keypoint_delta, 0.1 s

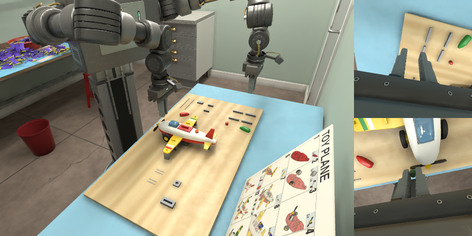R -74 471 731, 0 100 -1, -49 -1 -87, 12. L 296 445 847, 0 100 0, -49 0 -87, 24. Camera 1364, -3 56 82, 100 4 0

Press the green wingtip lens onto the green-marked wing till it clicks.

R566501510497500496502500505 L501501500500499500500500500
